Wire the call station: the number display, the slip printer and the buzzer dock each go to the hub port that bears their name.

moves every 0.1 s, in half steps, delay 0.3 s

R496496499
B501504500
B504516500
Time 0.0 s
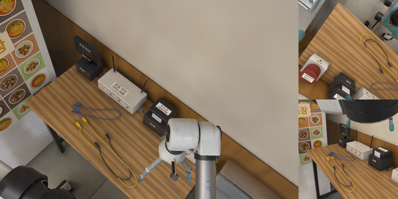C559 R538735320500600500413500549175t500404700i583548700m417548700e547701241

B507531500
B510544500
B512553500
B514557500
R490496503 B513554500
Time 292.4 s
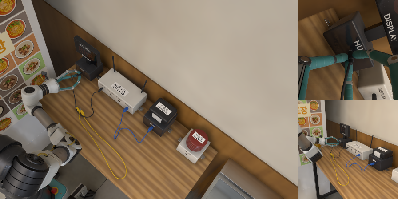C559 R432824473570527567568444452007t500494698i515507699m494505698e438802355

hold
hold
R499500502
R499502502503500499500
R499504504
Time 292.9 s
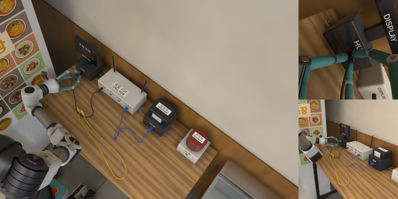C559 R432824473570527567568444452007t500494699i515505700m495505699e438802355

R501504504
R501504504501500498500
R501504504501500498500
R501502504
R503500505
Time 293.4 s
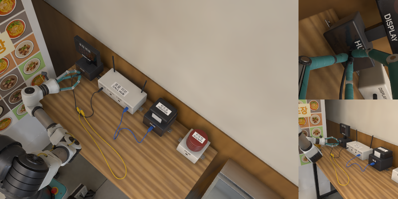C559 R432824474570526567567445451007t500494699i515505700m495505699e438802355

R503500505
hold
hold
hold
R504500501
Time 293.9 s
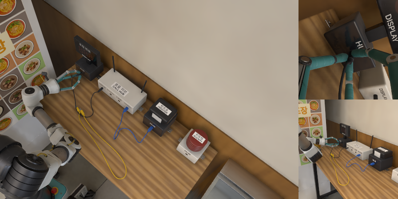C559 R432825474570525567567444451007t500494699i515505700m495505699e438801356

R504502499
R506502500497500501500
R506504502t500500501i495502500m499498501
Ri491505499m499496501
R505502504t500501501i488506498m499494500
Rt500502500i486505497m504494498
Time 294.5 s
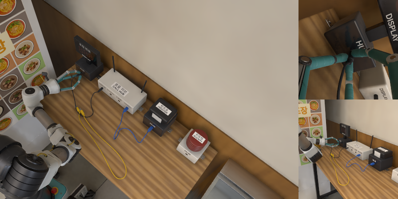C559 R433825474570525567567444451007t500494699i515504700m495505699e438802355

Rt500503499i487500497m507496497
Rt500504498i493492498m510500496
Rt500503498i504485500m505502499
Rt500502499i512484501m502502500
Rt500501499i518488502m500502500
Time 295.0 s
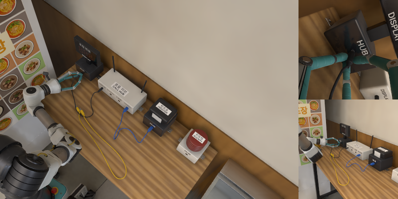C559 R434826474570526567567444451005t500493700i502513698m493500700e438801355

Ri523490502
Ri526495503
Ri520505503
Rt500500501i495510501
Ri484508499
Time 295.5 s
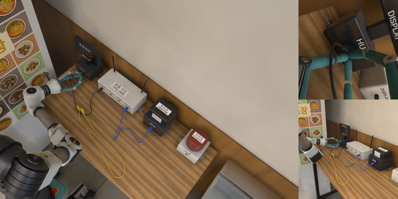C559 R434826474570526567567444451005t500494699i514498699m494503699e438802355

Ri483504498
Ri490501498
hold
R495498496499500502500
R486496485494496504500
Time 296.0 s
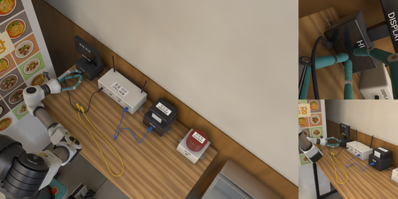C559 R434826474570526567567444451007t500493700i515507700m494504699e438801355

R477494469490492509500
R469490454482486517500e526516467
R465486442476482521500e531518460
R464488437472480526500e530518455
R465490433470478526500e524518455
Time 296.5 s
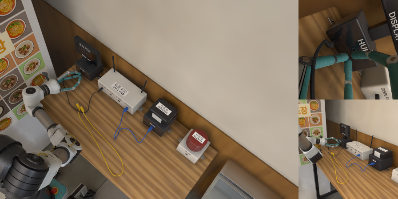C559 R432826472568530567569445454005t500493700i512507699m494504699e439802354

R464490431470478528500e519516458
R461492428470478526500e515516461
R460490430470480526500e510514465
R463492435473480525500e506512470
R469492447476484521500e501508479
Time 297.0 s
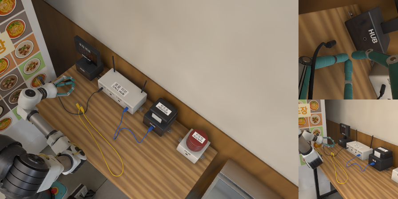C559 R424826460551553568584452475005t500493700i512507699m494504699e445806344

R474494459480486516500e500504487
hold
R491496489
R495498496
R496498499499500502500
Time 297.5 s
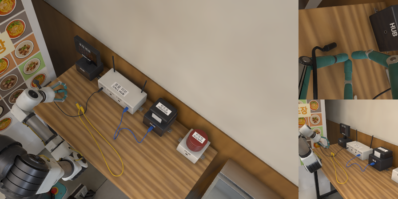C559 R416826447531572562593464495005t500493700i512507699m494504699e446809338

hold
hold
hold
hold
hold
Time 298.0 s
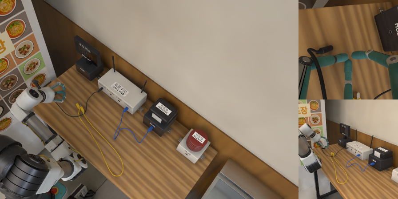C559 R415826446528574561594466498005t500493700i512507699m494504699e446809338

hold
hold
hold
hold
hold
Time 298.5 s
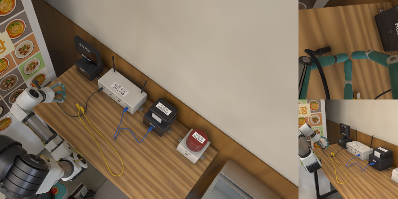C559 R415826446528574561594466498005t500493700i512507699m494504699e446809338

hold
hold
hold
hold
hold
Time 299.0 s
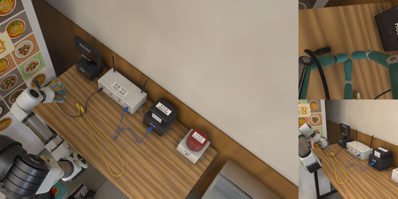C559 R415826446528574561594466498005t500493700i512507699m494504699e446809338

hold
hold
hold
hold
hold
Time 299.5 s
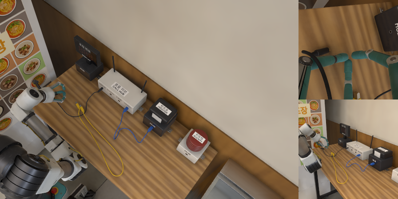C559 R415826446528574561594466498005t500493700i512507699m494504699e446809338

hold
hold
hold
hold
hold
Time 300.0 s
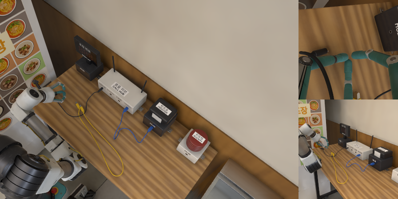C559 R415826446528574561594466498005t500493700i512507699m494504699e446809338

hold
hold
hold
hold
hold
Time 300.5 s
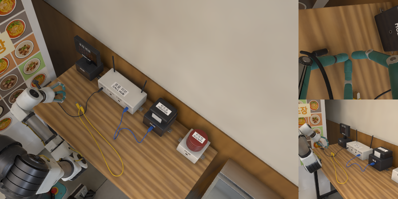C559 R415826446528574561594466498005t500493700i512507699m494504699e446809338

hold
hold
hold
hold
hold
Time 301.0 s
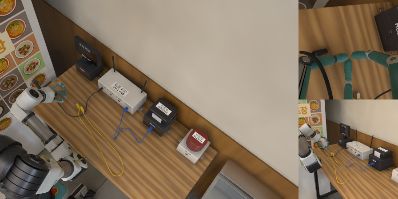C559 R415826446528574561594466498005t500493700i512507699m494504699e446809338

hold
hold
hold
hold
hold
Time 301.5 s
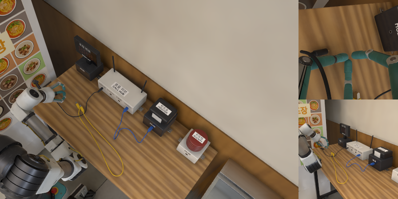C559 R415826446528574561594466498005t500493700i512507699m494504699e446809338

hold
hold
hold
hold
hold
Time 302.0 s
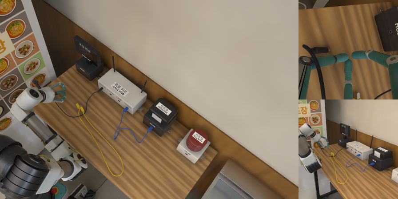C559 R415826446528574561594466498005t500493700i512507699m494504699e446809338

hold
hold
hold
hold
hold
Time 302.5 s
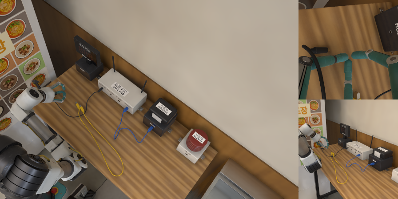C559 R415826446528574561594466498005t500493700i512507699m494504699e446809338

hold
hold
hold
hold
hold
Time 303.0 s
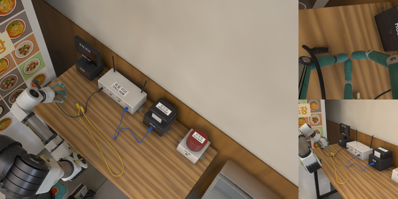C559 R415826446528574561594466498005t500493700i512507699m494504699e446809338

hold
hold
hold
hold
hold
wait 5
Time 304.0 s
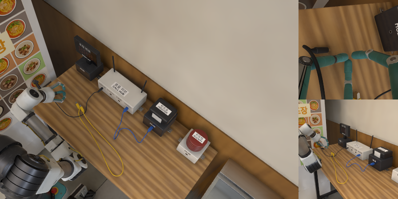C559 R415826446528574561594466498005t500493700i512507699m494504699e446809338

hold
hold
Re526488515
Re556472534
Re578456550
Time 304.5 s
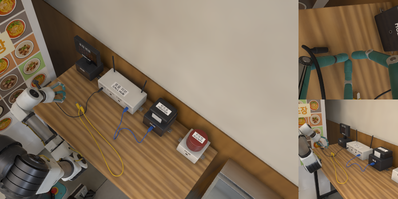C559 R415826446528574561594466498005t500493700i512507699m494504699e446809338

Re583448555
Re580440557
Re576436557
Re569430559
Re565426558
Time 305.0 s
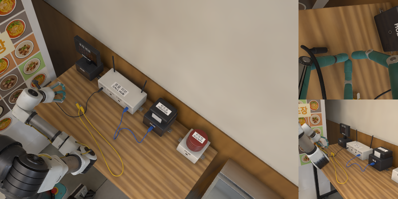C559 R415825446528574561594466497005t500493700i512507699m494504699e456803344

Re558420560
Re554416558
R499498497497500501500t500496499i497499500m497502500e547418556
R502496488487500506500t500490499i502501500m492505500e536438537
R504494476475502511500t500485500i508504500m487507500e526462517
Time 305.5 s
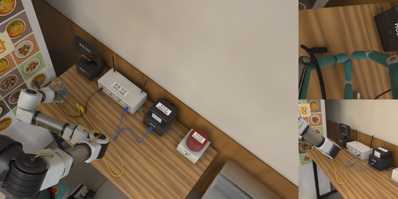C559 R415826446529574561594466497005t500493700i512507699m494504699e470789356

R507490467468502514500t500484500i513507500m485508500e520480503
R506488462465502516500t500484500i515509500m485509500e516488497
R509488461463502517500t500484500i515509500m485509500e516490495
R507490460463504517500t500483500i515509500m485509500e516490497
R506490462463504517500t500483500i515509500m485508500e518480502
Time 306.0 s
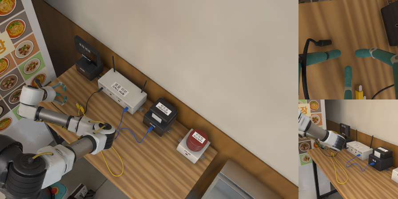C559 R416825441524583551596471500036t500475699i521512699m479512699e477777363

R505490468465504516500t500487500i511507500m489506500e518478504
R503490478475502511500
Rm497502500
R497496495495500503500i501500500
hold
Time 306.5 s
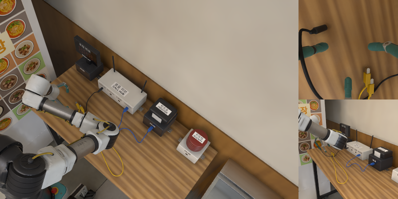C559 R417825432514595528599484504087t500450699i543525699m457525699e481775363

hold
R494496485t500497500i503502500m498501500
R491494471t500492500i508504500m493504500
R487490458503500499500t500490500i509505500m491505500
R487488451
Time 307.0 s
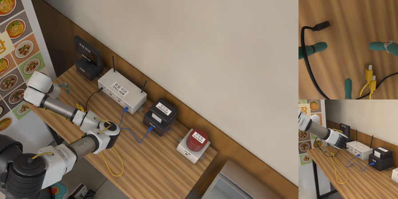C559 R417824431513596524599486504090t500448699i544526699m455526700e481773364

R488488449
R488490456
R491492470501500498500
hold
hold
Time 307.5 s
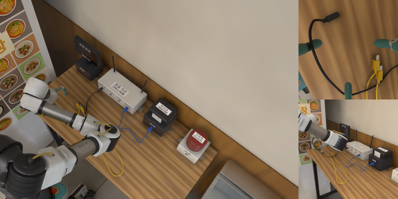C559 R415822421513596525599486504111t500438699i553531699m447531700e482776360

hold
hold
hold
R486498516513502494500t500506500i495497500m505497500e491496514
R475498536526504486500t500511500i490494500m510495500e476496528
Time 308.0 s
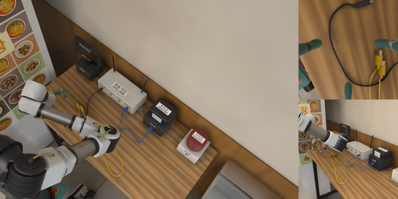C559 R414822420514596526599485504111t500438699i553531699m447531700e482777360

R464498549536506481500t500512500i489494500m510494500e460498537
R462496555539506477500t500512500i489494500m510494500e453500539
R464498556542506476500t500512500i489494500m510494500
R467498559544506477500t500512500i490494500m510494500e446512528
R467498559544506477500t500512500i490494500m510494500e441524518
R467498559541506478500t500512500i490494500m510494500e435534510
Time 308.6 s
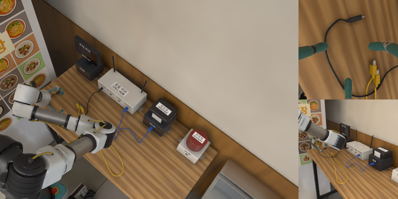C559 R410821429525587542597474497080t500454700i540523699m459523700e474776367

R466498556539504477500t500512500i490494500m511494500e434538503
R468500550536504481500t500505499i494497499m506496499e439536498
R476500532525502487500t500519494i477487492m524487492e459526497
Rt500501500i498499500m502499500e480514497
R494498504505500497500t500510498i488493497m513493497
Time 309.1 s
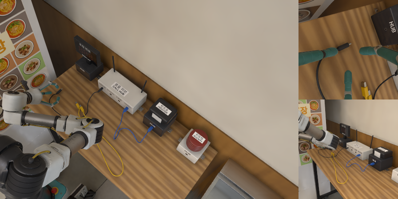C559 R405820443540566563591461484041t500474700i524514699m476514700e460783370

Rt500491503i510506504m490506504
Rm493504502
hold
Re500504494
Re489526475
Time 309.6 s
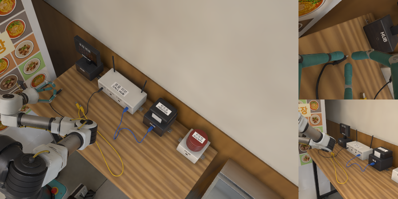C559 R403819446543559568589459479024t500480698i515509698m485509698e458785370

Re479548457
Re467564440
Re460568436
Re455566432
Re449562432
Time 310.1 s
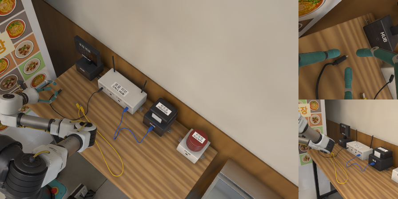C559 R403819446543559568589459480036t500475699i521512699m479512699e456788367

Re445558431
Re443552432
Re456536449
hold
hold
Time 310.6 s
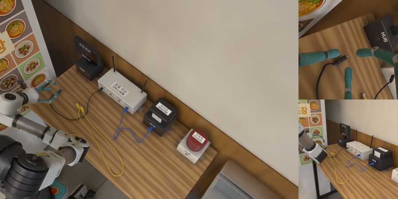C559 R403819446542560568589460480036t500475699i521512699m479512699e446801353

hold
hold
R507516504501512498500t500504500i496498500m504498500e473508491
R515534511500524500500e448514485
R518546515500530500500t500504500i496498500m504498500e431518479
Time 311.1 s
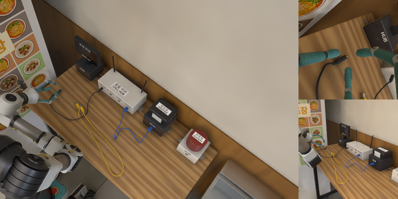C559 R403819446543559568589459480036t500475699i521512699m479512699e441806347

R516546514500526500500i497498499m503498499e436516478
R511540510t500508498i490494497m510494497e458510481
R508532507501508498500t500501500i498499500m502499500
Rt500507498i492495498m508495498
Rt500497501i505503502m495503502
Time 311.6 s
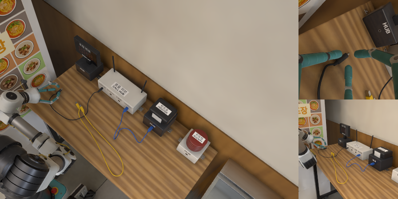C559 R407826448552559562585459468026t500480699i516510699m483510699e431808344

R498502499
Rm493503502
Rm498501501
Rt500498501
hold
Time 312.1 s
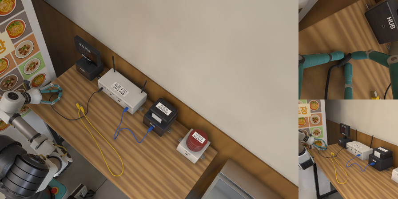C559 R408830449554559560584459464020t500483699i514508699m486508699e429809343

Rt500500501i504502500m506496501
Rt500507500m506496500
Rm507496500
Rm504498499
Rt500503499m506496498
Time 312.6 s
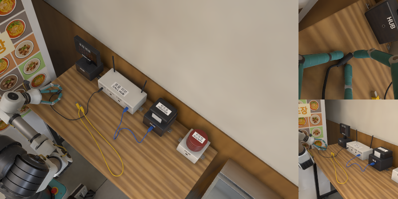C559 R408830449554559560584459464022t500483699i516510699m485509700e429809342

Rt500504500m508493497
Rm509491496
Rm508489495
Rm506488496
Rm505487496
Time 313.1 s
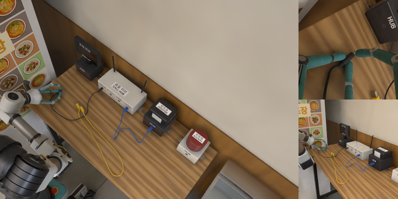C559 R408830449554559560584459465017t500488700i519511699m492507700e429809342

hold
hold
Ri494496500m499499500
hold
Ri494496500m499498500
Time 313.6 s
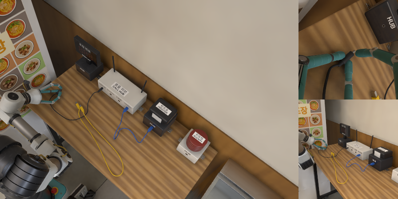C559 R408830449554559560584459464017t500486701i519511699m493505699e429809342

Ri497498500m502495499
Ri498499500m505492498
Rm507490497
hold
hold
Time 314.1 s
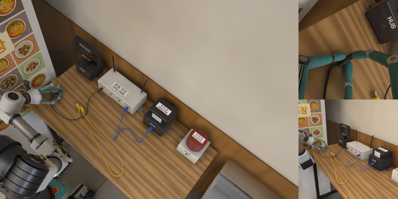C559 R408830449554559560584459465012t500488701i512507699m490507700e429809342

Rm503498499
Rm504497498
Rm506496497
Rm506493497
Rm507491496
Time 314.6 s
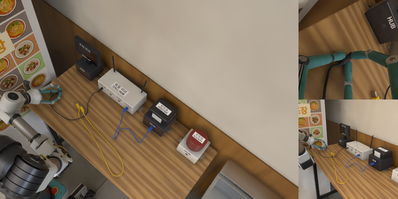C559 R408830449554559560584459465012t500487701i512506699m491506701e429809342

Rm507489496
hold
R496502499503500499500
R496504499m500499500
R496506499503500497500m500498500
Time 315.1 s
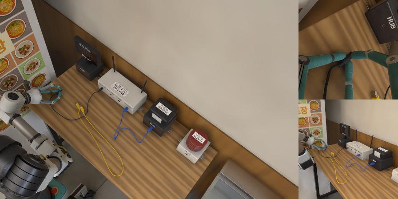C559 R408830449554559560584459465011t500487701i512506699m492506700e429809342

R496506499m501496500
Rm503492498
Rm506489497
Rm507487495
Rm507486495
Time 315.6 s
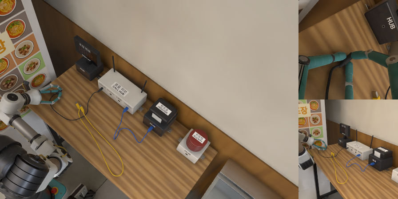C559 R408830449555557561583459464012t500489700i512506699m490508701e429809342

hold
Ri494497500
hold
hold
Ri494497499
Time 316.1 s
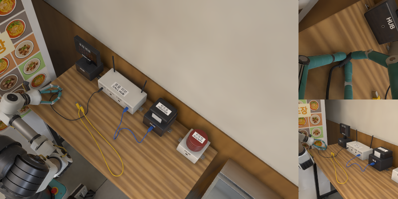C559 R408830449555557561583459464011t500489700i512506699m490506700e429809342

Ri493495498m508488495
Ri492495498
hold
hold
hold
